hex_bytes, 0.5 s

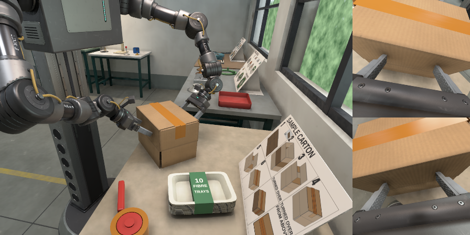R -137 441 776, 66 65 39, 50 0 -87, 110. L 53 438 883, -66 65 -38, -50 0 86, 109. Base. Camera 589, 1 45 89, 100 -2 0

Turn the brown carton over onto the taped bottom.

97D8516D2A77A3BAC10099798006D3635A524B9021800800800
